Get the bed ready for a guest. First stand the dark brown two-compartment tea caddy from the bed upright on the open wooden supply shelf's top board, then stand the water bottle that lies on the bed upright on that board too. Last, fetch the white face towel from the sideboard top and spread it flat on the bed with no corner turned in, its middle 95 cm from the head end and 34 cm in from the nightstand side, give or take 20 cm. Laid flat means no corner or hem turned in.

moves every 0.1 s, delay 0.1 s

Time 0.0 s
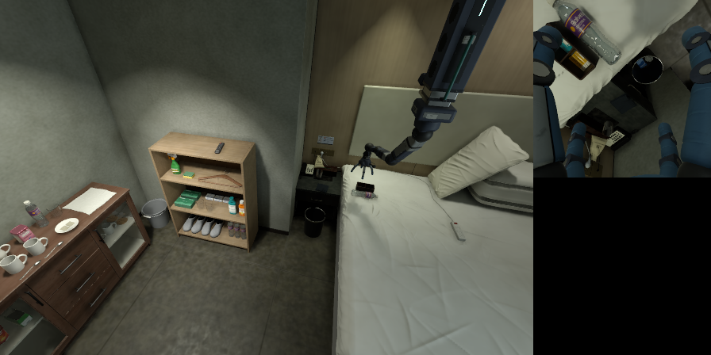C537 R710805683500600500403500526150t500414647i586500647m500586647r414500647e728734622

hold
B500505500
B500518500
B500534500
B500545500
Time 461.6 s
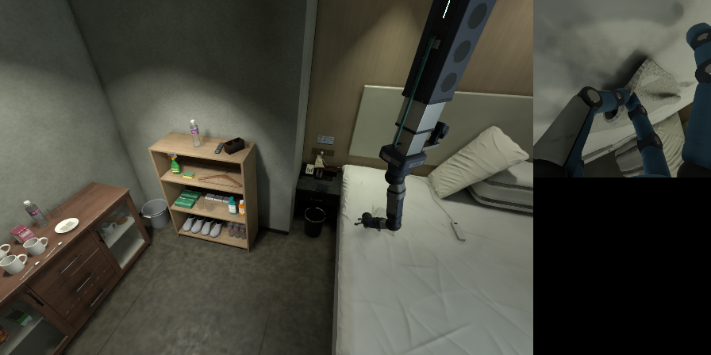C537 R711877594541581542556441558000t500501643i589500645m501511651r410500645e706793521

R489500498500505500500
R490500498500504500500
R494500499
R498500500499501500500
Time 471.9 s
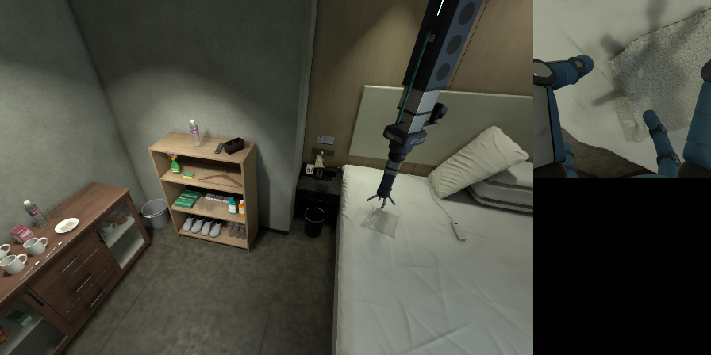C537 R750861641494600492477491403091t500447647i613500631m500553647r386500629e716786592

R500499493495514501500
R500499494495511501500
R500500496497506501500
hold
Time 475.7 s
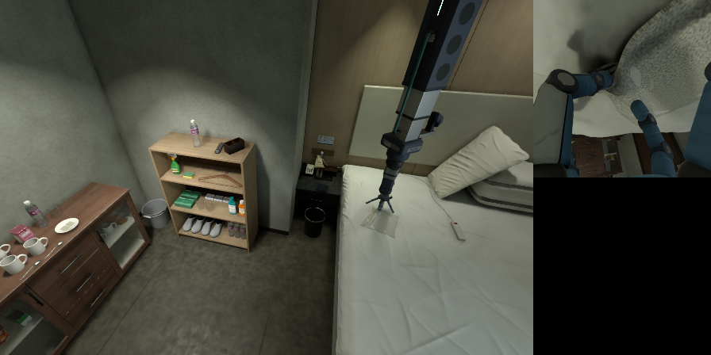C537 R750874639474590464467457416037t500474647i613500630m500526646r385500629e730793611

R502500502495500504500
R501500501495500503500t500499500
R500500500495500503500
R500500500497500502500
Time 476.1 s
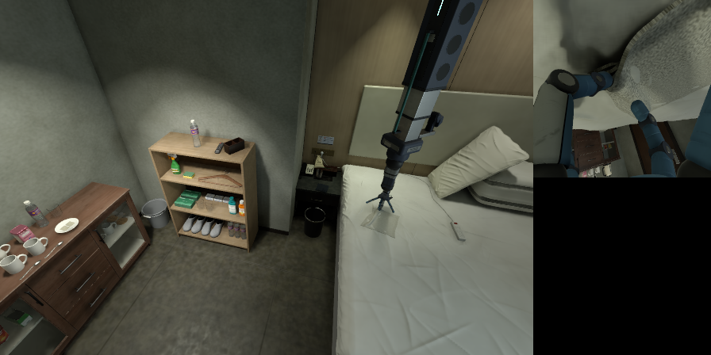C537 R751874639469585457469448420037t500474646i614500629m500526646r385500629e736789619

hold
hold
hold
R499501497t500499500
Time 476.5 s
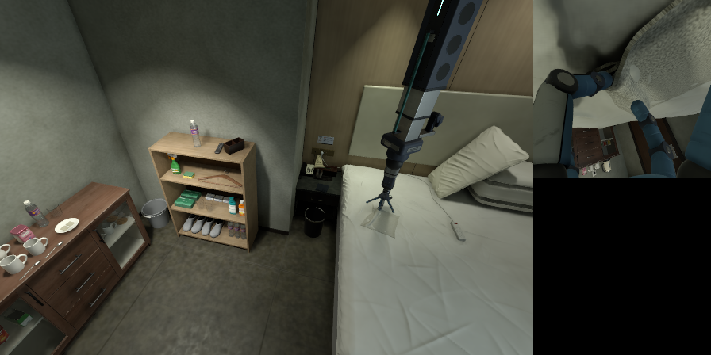C537 R751874639469584457470448420037t500474646i615500629m500526646r385500629e736788619

R498501495
R498500493t500498500
R498500493501500501500t500498501
R498500494
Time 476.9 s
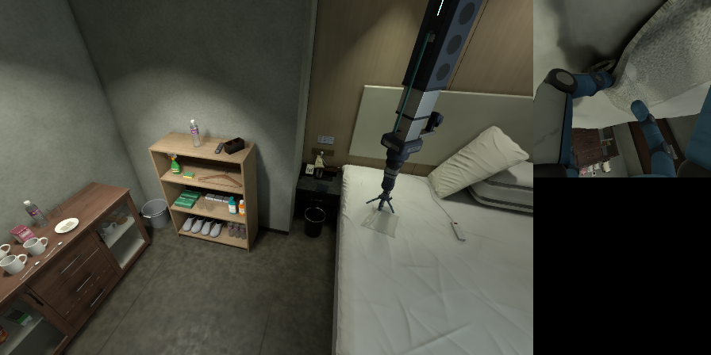C537 R750874637468585457470448420038t500473646i615500629m500526646r385500629e734790616

R497501494
hold
hold
hold
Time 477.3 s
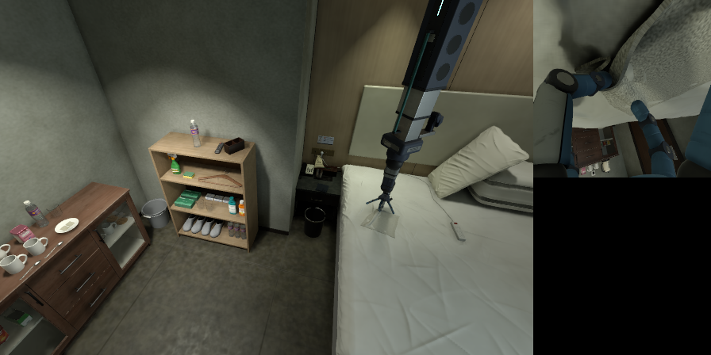C537 R750874636468585458470449420037t500474646i615500629m500526646r385500629e733791614

R498501497501500500500
R497501494501500499500
R496501493501500499500
R497501494502501499500
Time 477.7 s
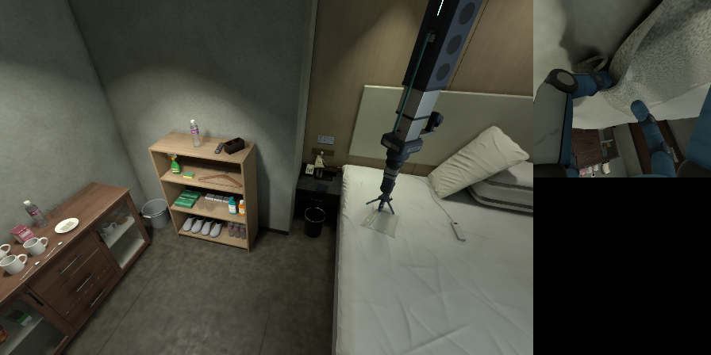C537 R749874634469586459470450419037t500473646i615500629m500526646r385500629e731793611

hold
hold
hold
R500501500500500499500t500500501m500499500
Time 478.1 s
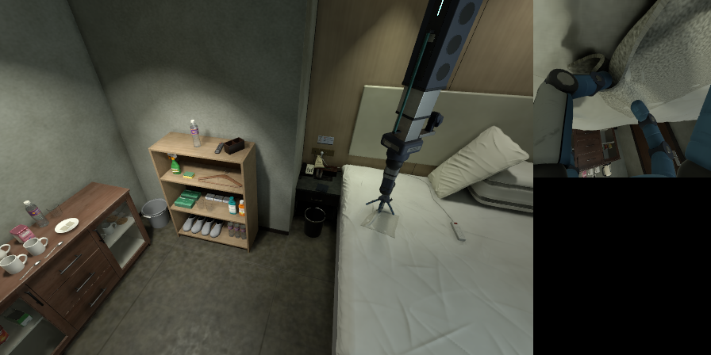C537 R748874633469587461469452418037t500474646i615500629m500526646r385500629e730794609

R500502500501500499500t500504500m500496500
R500503500502500499500t500504500
R500503500502500499500t500505500m500495500
R500502501501500498500t500504500m500495500
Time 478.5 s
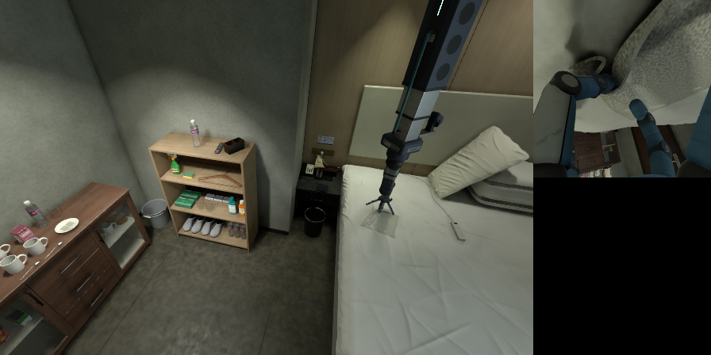C537 R748875634471588463468454417028t500479646i615500629m500523646r385500629e729795608

R500502502501500498500t500504501m500495500
R501502502502500499500t500504500m500495500
R501502501502500499500t500504501m500495500
R500502501502500498500t500504500m500495500
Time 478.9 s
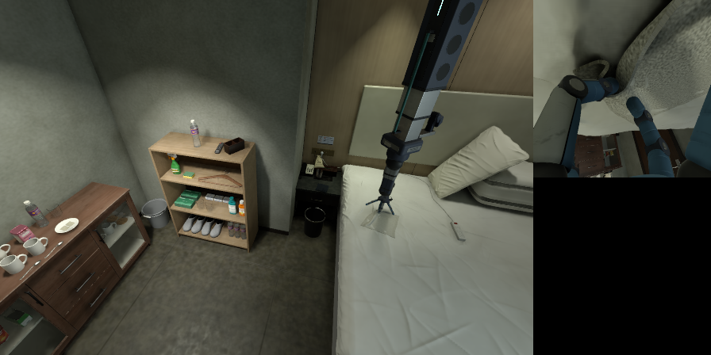C537 R749876635473590465467457416016t500485646i615500629m500517647r385500629e728795607

R500502501t500504501m500495500
R500502501501499499500t500504500m500495500
R501502502502500499500t500504501m500495500
R500502501501500499500t500504501m500495500
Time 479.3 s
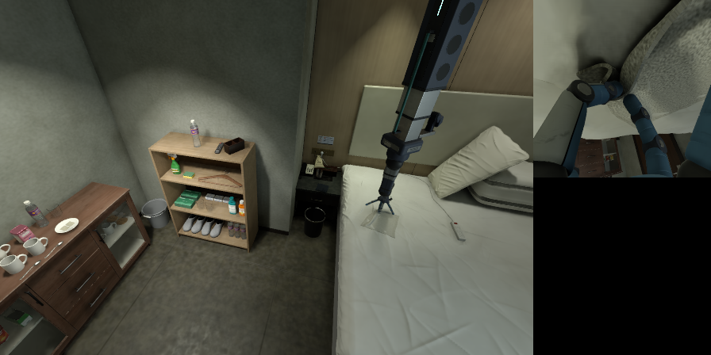C537 R749876635475591467466460415004t500491646i615500629m500512647r385500629e727796606

Rt500504501m500494500
Rt500505500m500493499
Rt500505497m500490495
Rt500517490i495500504m500474484r505500504
Rt500526481i494500505m500462470r506500505
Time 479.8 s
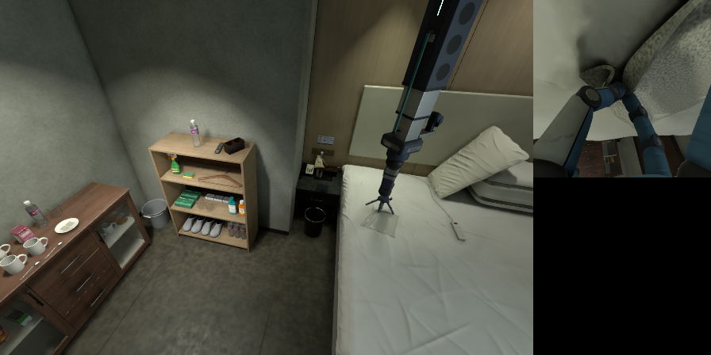C537 R749876636476591467466460415001t500494647i614500629m500511648r385500629e727796606

Rt500529479i494500505m500459466r506500505
Ri494500505r506500505
Ri494500505r506500505
Ri493500505r507500505
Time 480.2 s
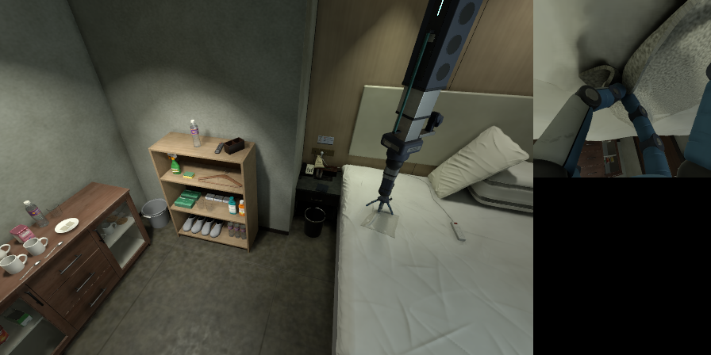C537 R749877636476591467466460415000t500495647i607500635m500510648r393500635e727796606

Ri493500504r507500504
Ri493500504r507500504
Ri493500504r507500504
Ri493500504r507500504
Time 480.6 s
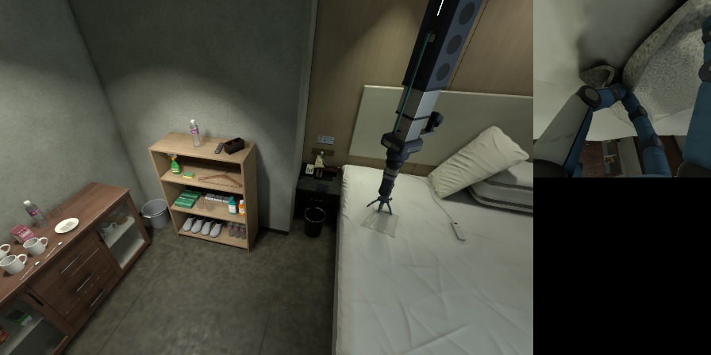C537 R749877636476591467466460415000t500495647i599500640m500510648r401500640e727796606

Ri493500504r507500503
hold
Rr504500502
hold
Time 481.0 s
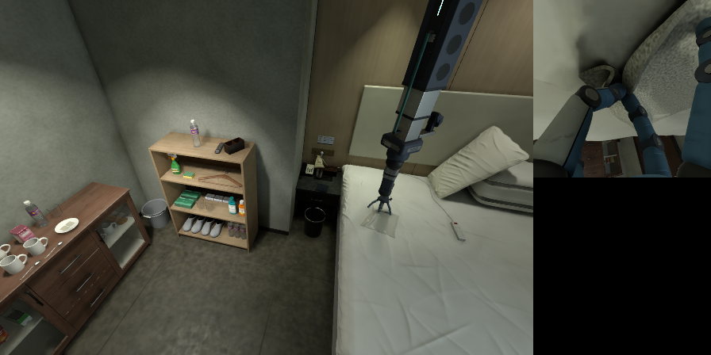C537 R749876636476591467466460415000t500495647i596500642m500510648r409500644e727796606

Ri496500502
hold
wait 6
R502495501503500499500
R505489503506500497500
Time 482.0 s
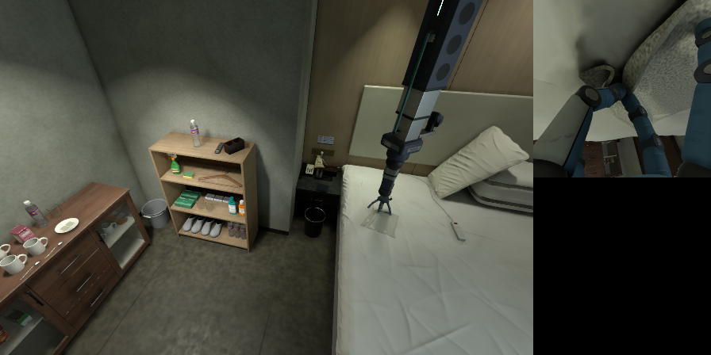C537 R749876636476591467466461415000t500495647i595500643m500509648r410500645e726796605

R506486503507501496500i497500501
R506485504507501495500
R505485503506500496500i498500501
R504486502505500496500
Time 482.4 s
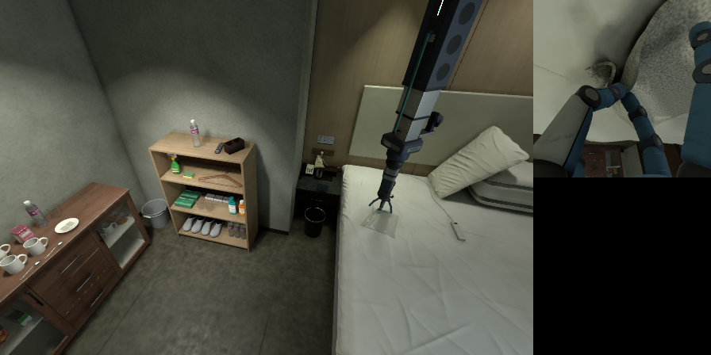C537 R752870638483596477463472411000t500495647i591500645m500509648r410500645e722798599

R502491501
hold
hold
hold
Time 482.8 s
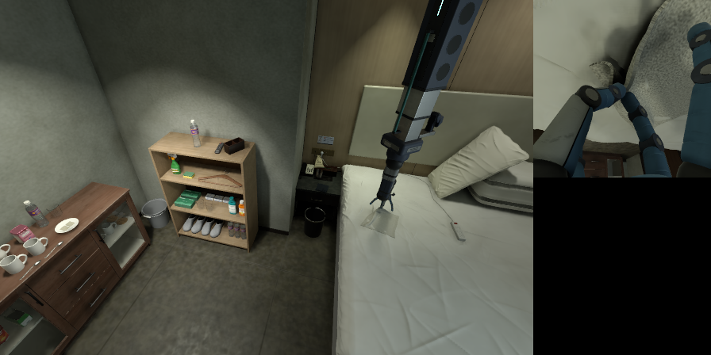C537 R753867638485597481462476410000t500495647i590500645m500509648r410500645e721798598

hold
R500501495501500500500
R499502490502500499500
R498502486502500499500
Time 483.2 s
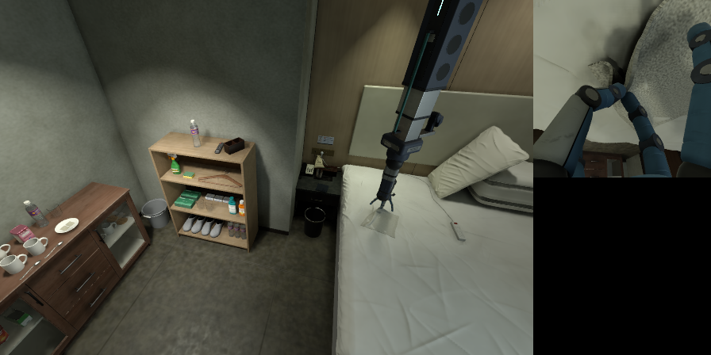C537 R752867636486597482462478410000t500495647i590500645m500509648r410500645e720799596

R498502486502500499500
R499502487503500499500
R498501487502500499500
R497501486502500499500
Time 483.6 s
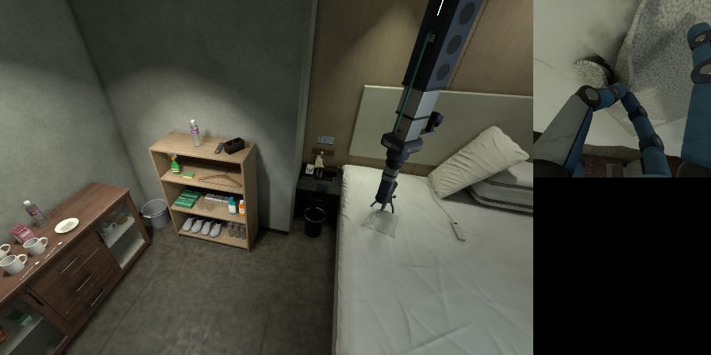C537 R752868630487598485462481409000t500495647i590500645m500509647r410500645e716800590

R497501487502500499500
R497500486502500499500
R497499487502500498500
R496499487
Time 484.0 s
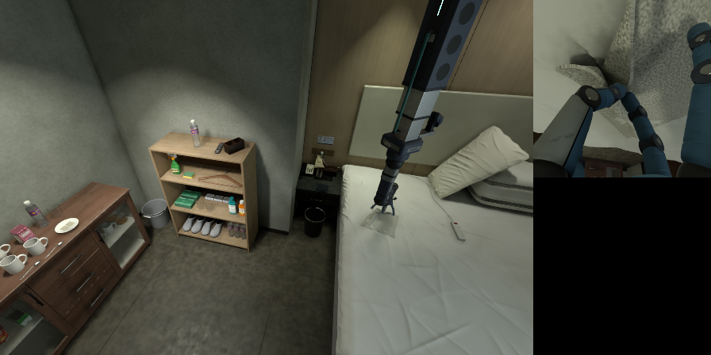C537 R750868624489599489462485409000t500495647i590500645m500509647r410500645e710800584

R496499489501500499500
R498499494
hold
hold
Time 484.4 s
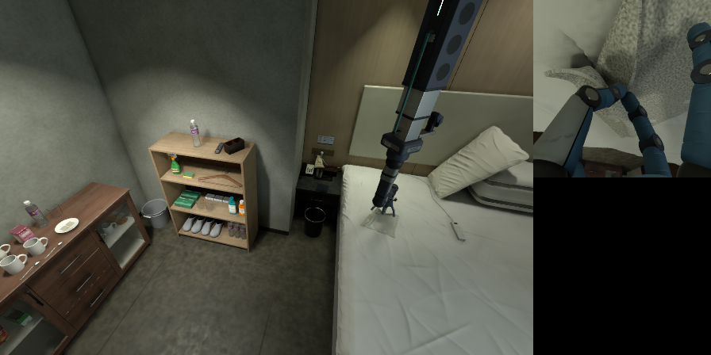C537 R749868621490599490462487409000t500495647i590500645m500509647r410500645e708800581

hold
hold
R500500500501500500500
hold
R500501500500500500500
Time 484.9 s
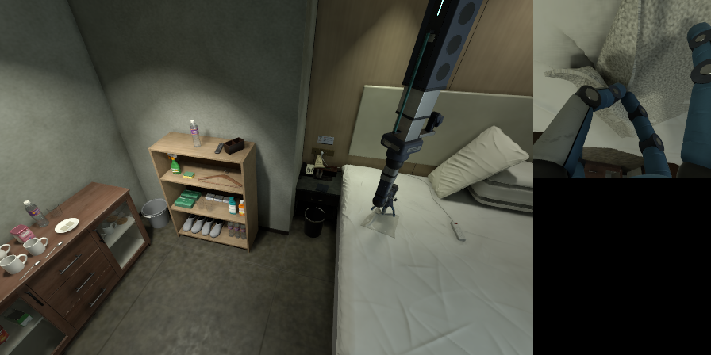C537 R749868621490599490462487409000t500495647i590500645m500509647r410500645e707800581

hold
R500500500
hold
R500501496
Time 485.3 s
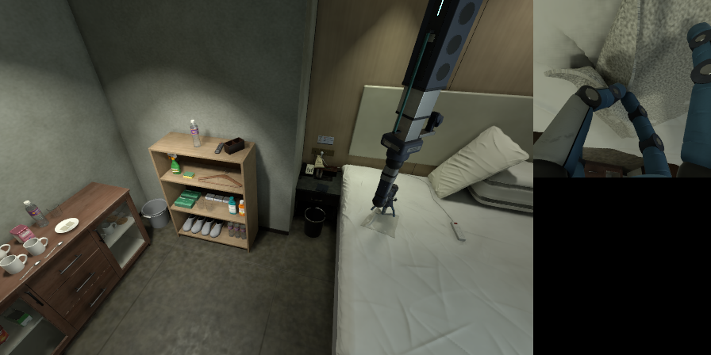C537 R749868621490599490462487409000t500495647i590500645m500509647r410500645e708800581

R501504491501500500500
R501506488502500499500
R500506488
R500505488501500499500
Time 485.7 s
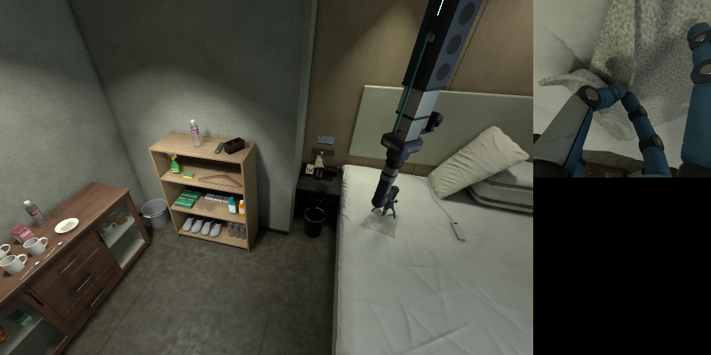C537 R750870617490599492462489408000t500495647i590500645m500509647r410500645e705799579

R500505488
R499505488501500499500
R499505488502500499500
R499505489
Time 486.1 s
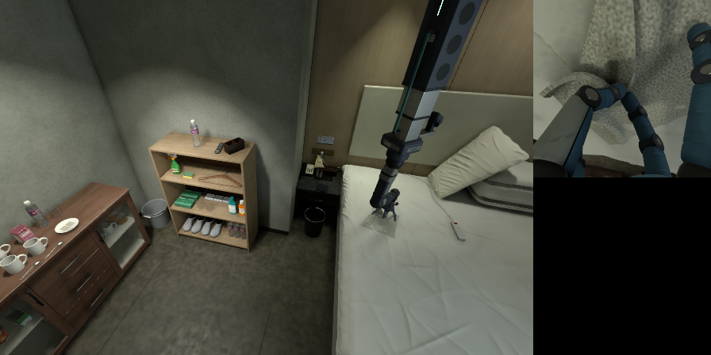C537 R750872611492599494461491408000t500495647i590500645m500509647r410500645e700799578

R498505489501500499500
R498503492
hold
hold
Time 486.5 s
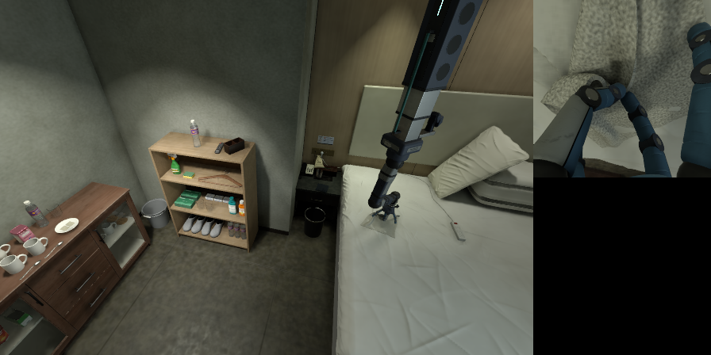C537 R749874608492600495461493408000t500495647i590500645m500509647r410500645e698798577

hold
hold
hold
hold
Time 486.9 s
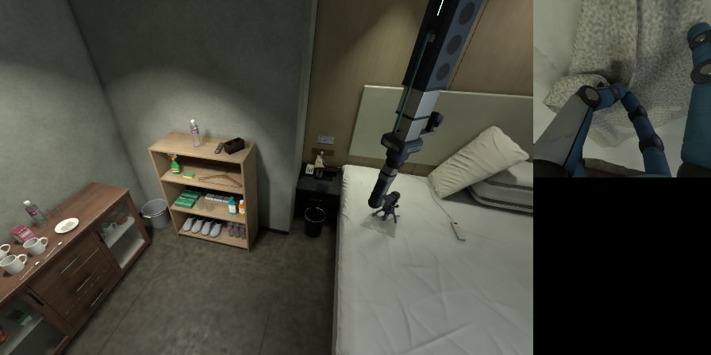C537 R749874608492600495461493408000t500495647i590500645m500509647r410500645e698798577

hold
R500500500500500500500
hold
hold
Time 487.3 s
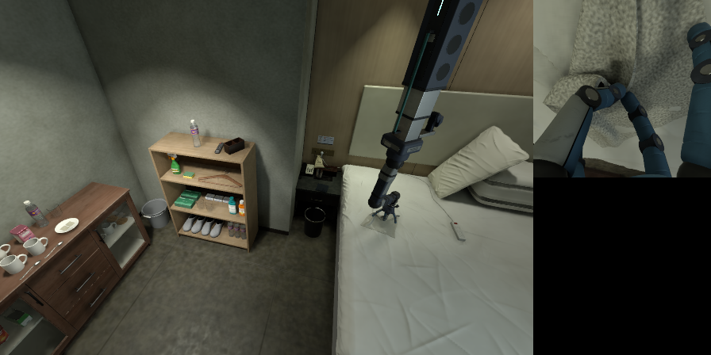C537 R749874608492600495461493408000t500495647i590500645m500509647r410500645e698798577

R502501497499500502500
R504502494499500503500
R506503493499500504500
R504503494498500504500
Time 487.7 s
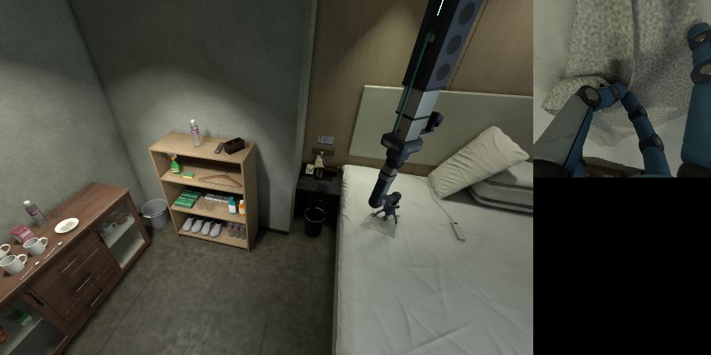C537 R750875606488599494462490408000t500495647i590500645m500509647r410500645e700799579

R502501498499500503500
R500500500
hold
hold
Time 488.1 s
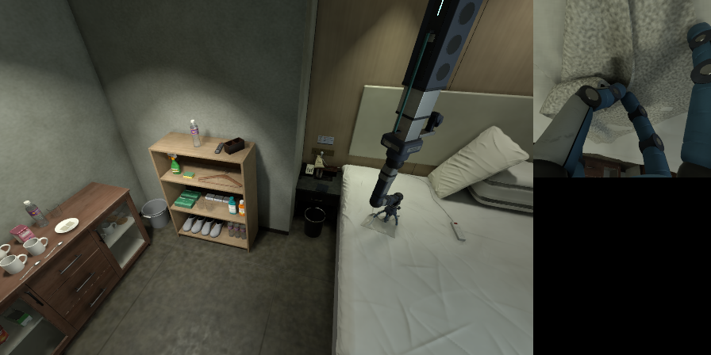C537 R751875605486599493462488408000t500495647i590500645m500509647r410500645e701799580

hold
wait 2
R499500497t500525481i502500499m500464470r498500499
R498500494t500509491i511500494m500481485r489500494
R498500494t500487499i518500489m500506497r481500488
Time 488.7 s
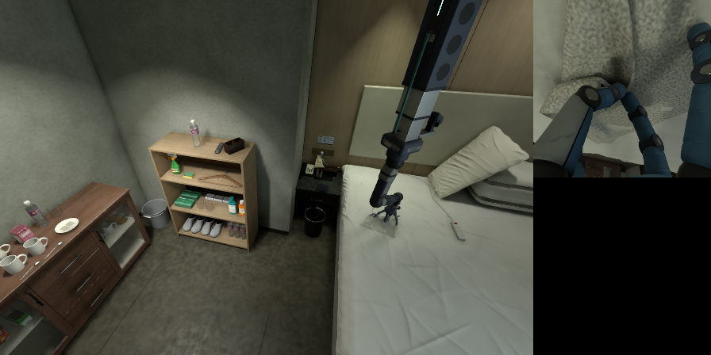C537 R751875604486599493462488408000t500494647i591500645m500509647r410500645e700799580

R499500496t500483500m500518500r484500490
R500499497t500478501i513500491m500520501r487500491
R500497496500500500500t500487501i510500492m500515502r491500494
R500496496t500495500r493500495
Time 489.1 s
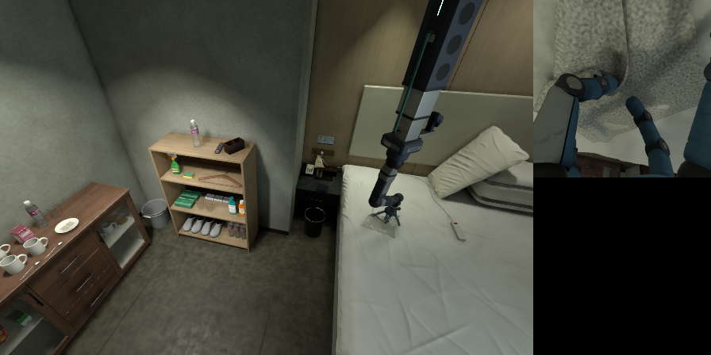C537 R750875602486599493462488408034t500475646i609500634m500524646r391500633e699799580

R499496495501501500500m500501500
R499493495
R499490495
R499488496r499500499
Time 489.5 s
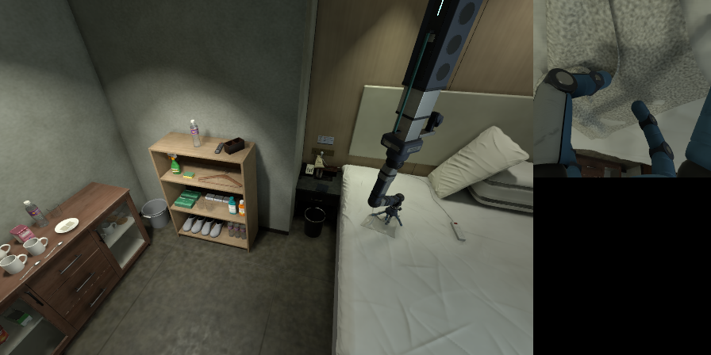C537 R750872600486599494461489408039t500473646i614500629m500527647r387500630e697798580

R498487496500500501500
R497486497
R498487498r498500498
R498490499
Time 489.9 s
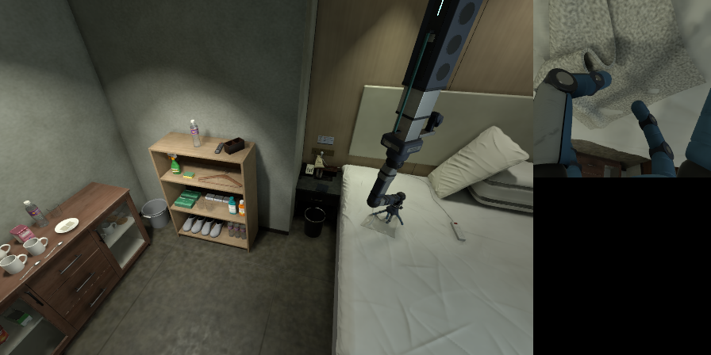C537 R749866598485599495461489408039t500473646i614500629m500527647r387500631e695798579

R498493500
R499496501
hold
R500500500
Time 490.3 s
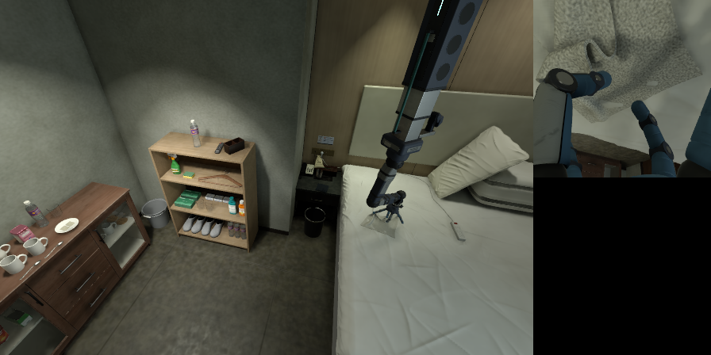C537 R748863598485599494461489408039t500473646i614500629m500527647r387500631e695798579

hold
B499499500
B495491500
B489477500
B483466500
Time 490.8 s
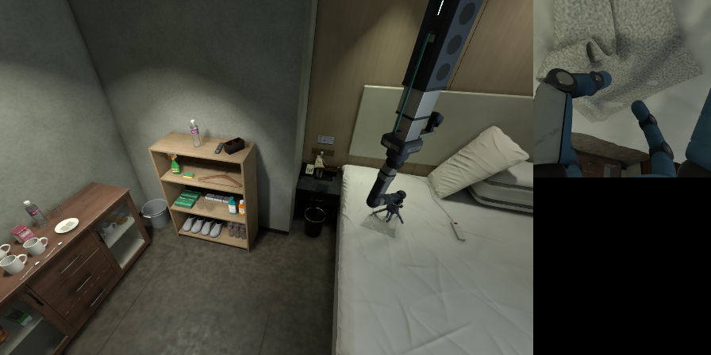C537 R748863596485599495461489408039t500473646i614500629m500527647r387500631e694798574

B481463500
B484469500
B492482500
hold
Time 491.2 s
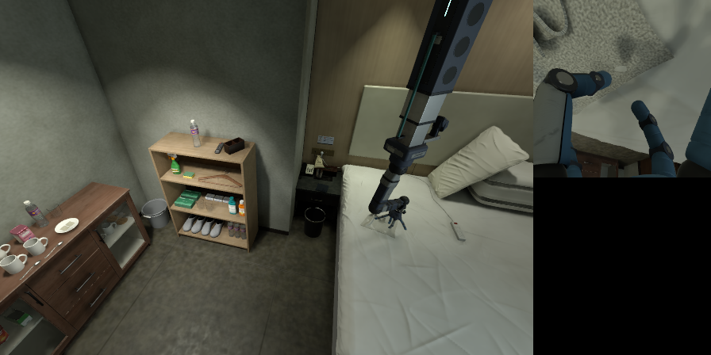C537 R746863579485599494461489408039t500473646i614500629m500527647r387500631e693798559

hold
hold
hold
hold
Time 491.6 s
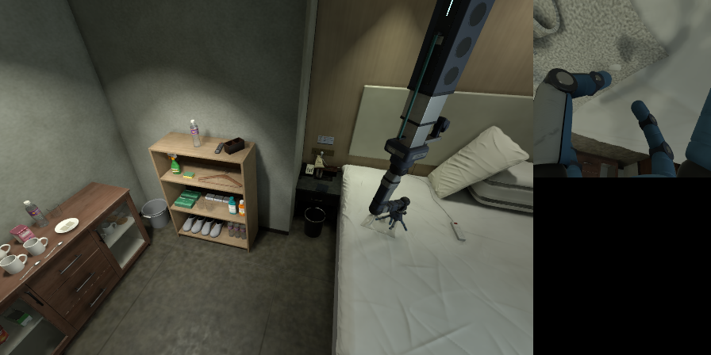C537 R747863579485599494461489408039t500473646i614500629m500527647r387500631e693798560

R500500500500499500500t500499500m500501500
R500500501501494500500t500496500m500504500
R501500503502488500500t500494500m500506500
R501500504502484500500
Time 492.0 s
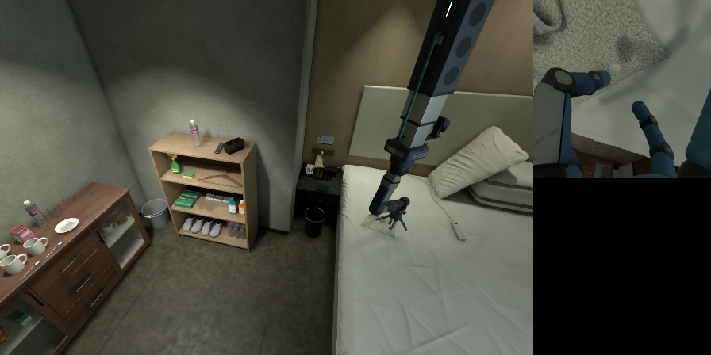C537 R747863580486599494470490405045t500469646i614500629m500530647r387500631e693798560

R501500503503483500500
R501500503503482499500m500501500
R501500504503482499500
R501500504502482500500
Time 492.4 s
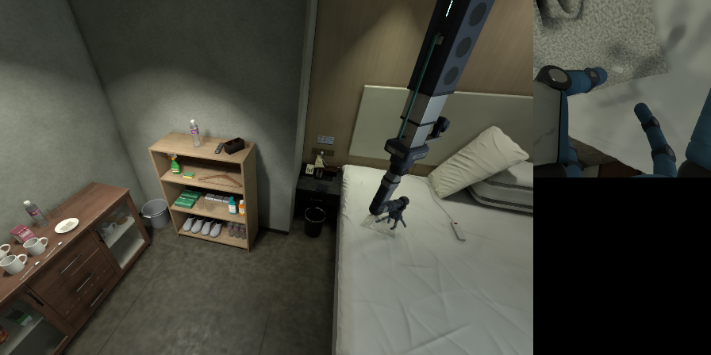C537 R747863582488599495497494400050t500467646i614500629m500533647r387500631e693798559

R501500504502482500500
R501500504503482500500
R501500503503483500500
R501499503502483499500
